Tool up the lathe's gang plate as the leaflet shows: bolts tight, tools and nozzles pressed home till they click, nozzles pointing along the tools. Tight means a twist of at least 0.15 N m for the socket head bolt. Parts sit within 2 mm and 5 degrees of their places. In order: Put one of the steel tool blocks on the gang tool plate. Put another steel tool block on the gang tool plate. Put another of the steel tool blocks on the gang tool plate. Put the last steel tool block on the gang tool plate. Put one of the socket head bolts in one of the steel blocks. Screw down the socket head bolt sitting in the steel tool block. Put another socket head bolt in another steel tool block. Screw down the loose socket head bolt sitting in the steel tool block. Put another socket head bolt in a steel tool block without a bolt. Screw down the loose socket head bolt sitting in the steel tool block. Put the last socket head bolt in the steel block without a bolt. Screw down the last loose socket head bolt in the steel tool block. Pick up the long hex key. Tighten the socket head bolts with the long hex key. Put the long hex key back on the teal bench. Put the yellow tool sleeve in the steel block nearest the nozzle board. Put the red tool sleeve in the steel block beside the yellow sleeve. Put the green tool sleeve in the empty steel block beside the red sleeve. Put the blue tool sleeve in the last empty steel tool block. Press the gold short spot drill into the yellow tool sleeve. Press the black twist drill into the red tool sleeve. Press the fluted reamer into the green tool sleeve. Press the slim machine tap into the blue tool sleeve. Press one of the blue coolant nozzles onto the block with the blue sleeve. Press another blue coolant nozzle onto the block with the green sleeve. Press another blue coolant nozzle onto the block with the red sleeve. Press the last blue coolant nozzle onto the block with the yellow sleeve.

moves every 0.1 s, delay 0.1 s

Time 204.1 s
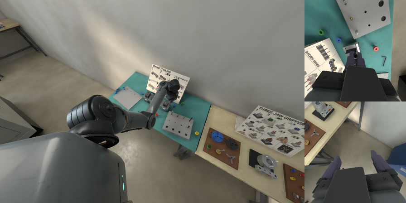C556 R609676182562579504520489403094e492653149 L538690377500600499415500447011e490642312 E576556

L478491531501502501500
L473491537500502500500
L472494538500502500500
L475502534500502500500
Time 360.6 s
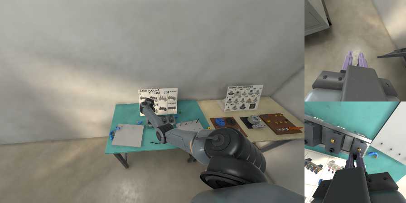C547 R494712396500600500412500452012e518636319 L381680204441579516540512591020e493658159 E435546

R499499501501554501500
R499499501500555501500
R499499501500542500514
R499498501500520500506
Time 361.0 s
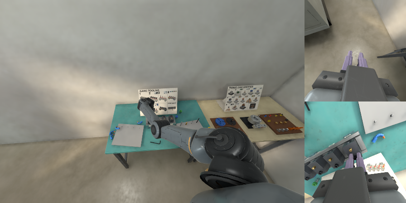C547 R493712396500600500405500532012e511629322 L381680205441579516540512591020e493659159 E435546

hold
hold
hold
R500500500
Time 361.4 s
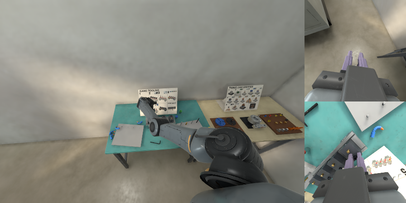C547 R493711396500600500412500548018e509628323 L381680205441579516540512591020e493658159 E435546

R501501499500496500500
R500501499500489500500e504506497
R500501500500477500500
R500501501500462500500
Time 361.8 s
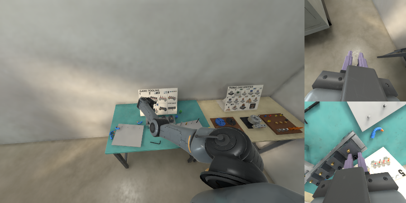C547 R493711396500600500409500541018e510629322 L381680205441579516540512591020e493659159 E435546

R500500501500453500500e513514493
R500500500500450500500
R500501499500450500500
R500501500500450500500
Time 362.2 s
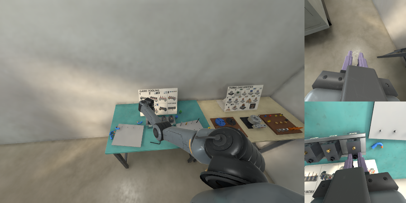C547 R493712396500600500403500475018e515634319 L381680205441579516540512591020e493659159 E435546

R500500500500450500500
R500500500500450501500
R500500500500449501500
R500500500500450500500
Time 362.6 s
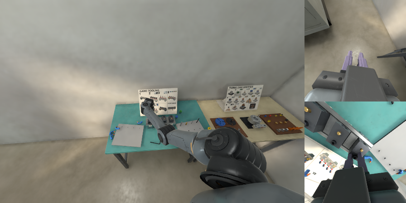C547 R493712396500600500448500414018e522640317 L381680205441579516540512591020e493659159 E435546

R500500500500451500500
R500500501500450500500
R500500500500450500500
R500500500499450500500
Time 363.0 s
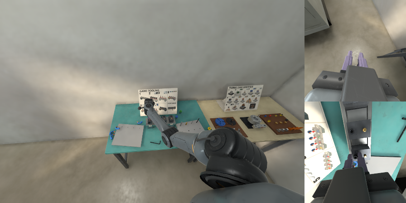C547 R493712396500600500524500403018e528643315 L381680205441579516540512591020e493659159 E435546

R500500500499450500500
R500500501500450501500
R500500500500450501500
R500500500500450500500
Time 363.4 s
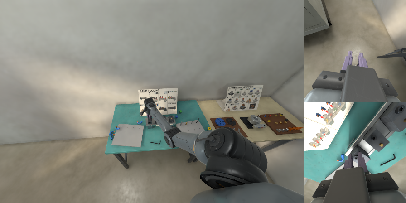C547 R493712396500600500585500448018e531645315 L381680205441579516540511591020e493659159 E435546

R500499501500450500500
R500500500499450500500e507496510
R500501499499450500500
R500500500500450500500
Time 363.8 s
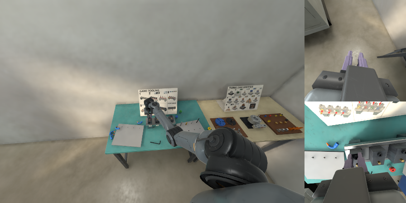C547 R493712396500600500597500523018e534644317 L381680205441579516540512591020e493659159 E435546

R499500500500450500500
R500500500500451500500
R500500501499450500500
R500500500499450500500
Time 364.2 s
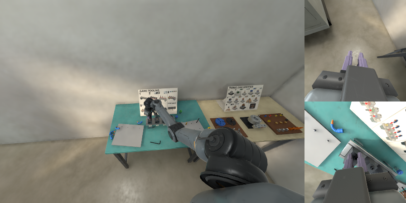C547 R493712396500600501553499585018e537641322 L381680205441579516540512591020e493659159 E435546

R500499501500462500500
R501500500500482500500
hold
hold
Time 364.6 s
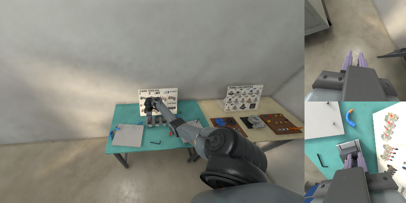C547 R493712396501600501501499600018e539637327 L381680205441579516540511591020e493659159 E435546

hold
R499500500500501500482
hold
hold
hold
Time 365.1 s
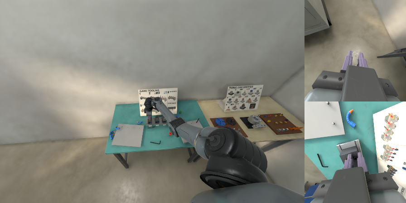C547 R493712396500600500502500600018e538637327 L381680205441579516540512591020e493659159 E435546

hold
hold
R500500500500512500500
R500500500500533500500
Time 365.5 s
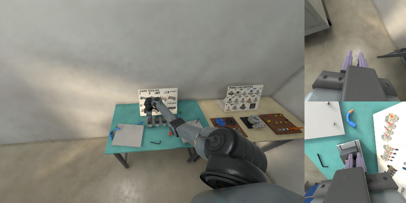C547 R493712396500600500504500600012e538637327 L381680205441579516540512591020e493659159 E435546

R500500500500547501500
R500500500500551501500
R500500499500552500500
R500500499500552500500
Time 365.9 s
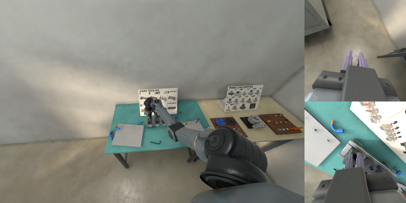C547 R493712396500600500568499574012e537641322 L381680205441579516540512591020e493658159 E435546

R500500498500552501500
R499500498499553501500
R499499498499552501500
R499499498499552501500
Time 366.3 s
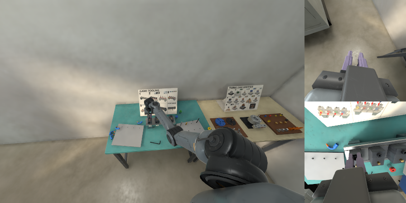C547 R494712397500600500600500502012e534644317 L381680205441579516540512591020e493659158 E435546

R498499498500552501500
R498499498500552500500
R497499498499552501500
R497499498499552501500
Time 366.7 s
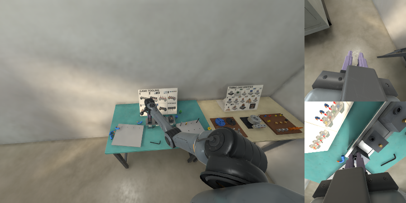C547 R494712396501600500571500430012e532645315 L381680205441579516540512591020e493658158 E435546

R497499499500552501500
R496499499500552501500
R496499499500552501500e489495501
R496499500501552501500
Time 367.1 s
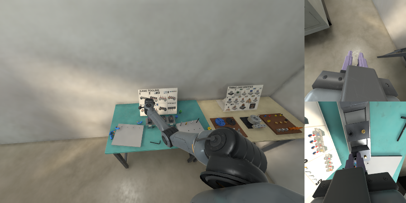C547 R494712396501600500499500400012e527643315 L381680205441579516540512591020e493658159 E435546

R496499500501552501500
R496499501501552501500
R496499501501552501500
R497499502501552501500
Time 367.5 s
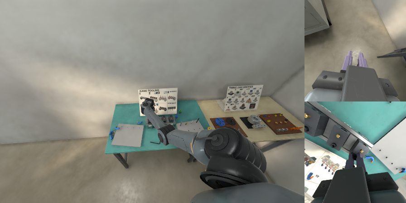C547 R494712396501600500428500431012e521639317 L381680204441579516540512591020e493658159 E435546

R497499502501552501500e483486507
R498499502501552501500
R498499502501552501500
R499499502501552500500
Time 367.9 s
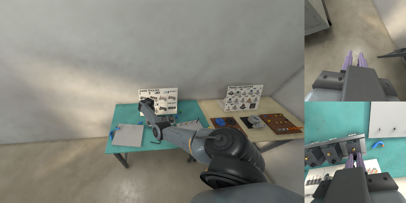C547 R493712395500600500400500503012e514633320 L381680204441579516540512591020e493658159 E435546

R499499502500540500500
R500499502500519500500
hold
hold
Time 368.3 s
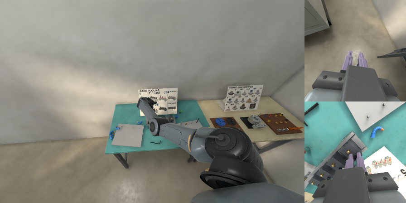C547 R493712396500600500412500547012e510628323 L381680204441579516540512591020e493659159 E435546

R500499501501501500500
hold
hold
R500499501500500500514
R500499501500500500508
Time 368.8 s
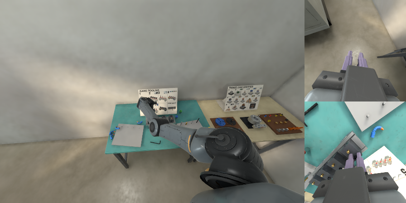C547 R493712396500600500412500548012e509628322 L381680205441579516540512591020e493659159 E435546

hold
hold
hold
hold
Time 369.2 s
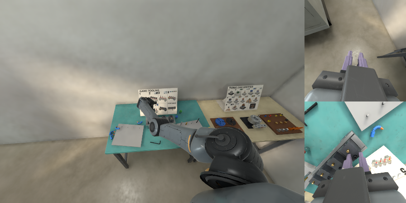C547 R493711396500600500412500548020e509628323 L381680205441579516540512591020e493659159 E435546

R500493500e502502498
R500481501500499500500
R501477506503491499500
R503482514506479497500
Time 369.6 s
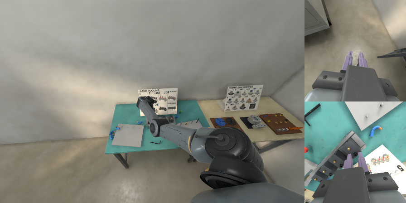C547 R493706397500600501411500546020e510628322 L381680205441579516540512591020e493659159 E435546

R505489517508472495500
R505492518509469494500
R503492517509469494500
R501492516508469494500e513515491
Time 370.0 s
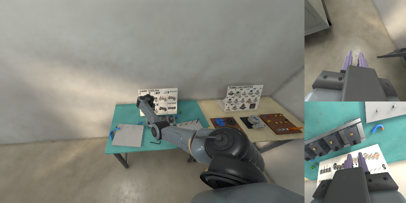C547 R495701404505599515400504504020e512632320 L381680205441579516540512591020e493659159 E435546

R499492513507471494500e513515492
R498492510506475494500e510512493
R496493508506478495500e509510493
R496493507505479495500
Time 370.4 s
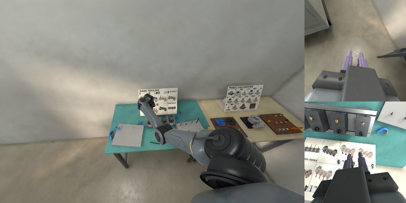C547 R495697410505596527408515464020e517637317 L381680205441579516540512591020e493659159 E435546

R494493505505477493500
R492491505506473492500
R490491503506472492500
R490492502506473491500
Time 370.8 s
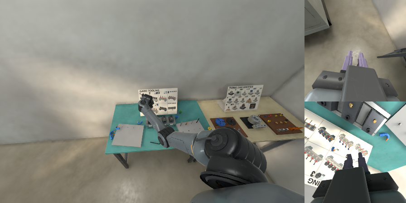C547 R492694412503593537430528434020e521641314 L381680205441579516540512591020e493659159 E435546

R490493500506476492500
R491493499504480493500
R490494498504479493500e513507496
R487492497505475491500
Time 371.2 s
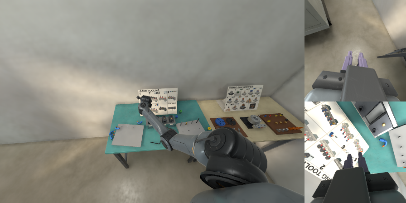C547 R487690412500590544462541417020e526645312 L381680205441579516540512591020e493658159 E435546

R485493493506472490500
R482493491506471489500
R484494490505475490500
R488495492504481492500
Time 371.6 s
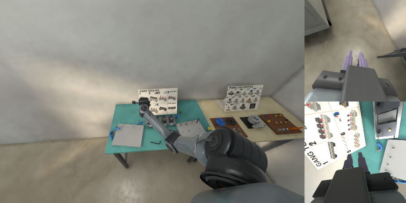C547 R480687409495586551506551414020e532648309 L381680205441579516540512591020e493659159 E435546

R488496491504481493500
R485495487505477491500
R482495483506473489500
R481495481506471488500
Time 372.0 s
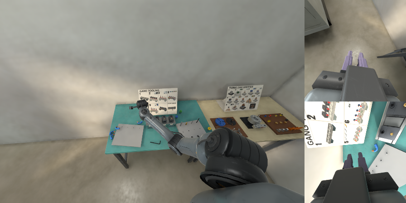C547 R474685403489583554541554426020e537650307 L381680205441579516540512591020e493659159 E435546

R483496481506473489500
R485497483505478491500e513502499
R487498483504480492500
R486497480505479491500
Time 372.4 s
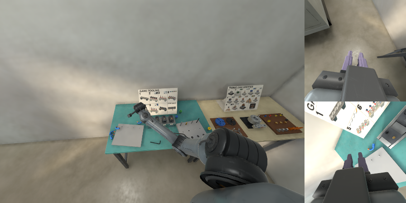C547 R467683395481581555573549453020e543652306 L381680205441579516540512591020e493659159 E435546

R484498476506476490500
R483498472507473489500
R483498470507473489500
R485498470506475490500
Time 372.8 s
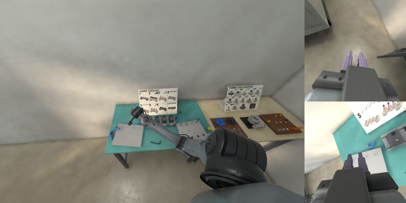C547 R460682384473579554592538489020e548652305 L381680205441579516540512591020e493659159 E435546

R487498473506477491500
R489499476505480493500
R490499474506479493500
R488499466507475491500
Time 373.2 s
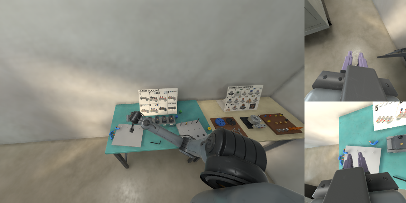C547 R454682372465579551594525525020e552653304 L381680205441579516540512591020e493659159 E435546

R488499461508472490500
R488499458509471490500
R489499456509471490500e511498505
R490498455509470491500
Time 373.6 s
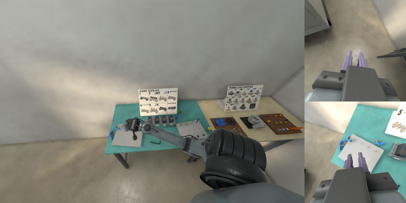C547 R449681354457578545576505564020e557653304 L381680205441579516540512591020e493659159 E435546

R492498460508473492500
R494499468507480494500
R496499480504487496500
R498500493
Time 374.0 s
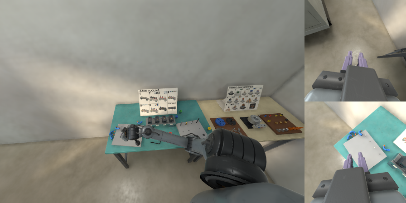C547 R446680338451579537548489587020e560652306 L381680205441579516540512591020e493659159 E435546

R499500498500499500500
hold
R500500501
hold
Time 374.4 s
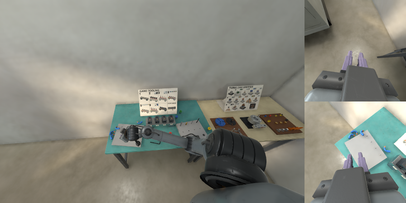C547 R445680337450579537546488588020e560652306 L381680205441579516540512591020e493659159 E435546

hold
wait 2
R499500500 B500500497
B498499487
B497497472
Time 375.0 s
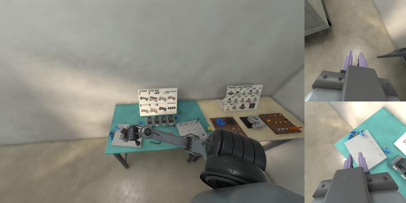C547 R445680338451579537547488588020e560652306 L381680205441579516540512591020e493659159 E435546

R502501501 B495495458
B494494447
B493493438
B492493432
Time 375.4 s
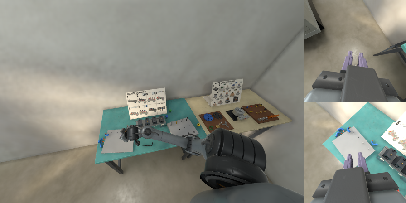C547 R450681338451579538549488587020e562653303 L383681206441579517542512590020e495659156 E435546

B491493429
B491493430
B492493433
B493494439
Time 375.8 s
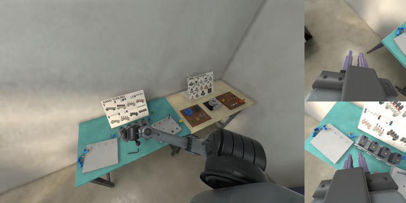C546 R449681340451579537548489587020e560653306 L383681208441579517541512590020e494659159 E435546

B494494448
B495495460
B497497472
B499499486
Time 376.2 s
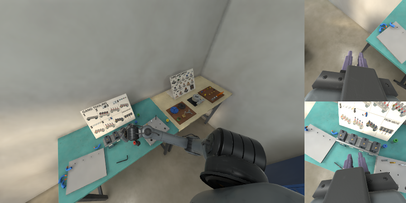C546 R445678339450579536546488588020e559650307 L382678206441579516540512591020e493657159 E435546

B500499493
B499498485
B499496470
B498493456
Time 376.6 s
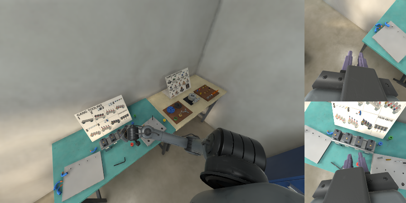C547 R450682336450579536545488588020e564653305 L388682202441579515539512591020e500660157 E435546

B497491445
B497490437
B497490432
B496490429
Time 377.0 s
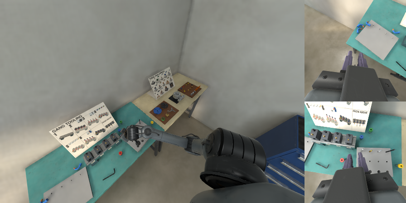C546 R449682340451579537547488588020e560653307 L384681207441579516540512591020e497660159 E435546

B496489429
B497490434
B497491441
B497493450
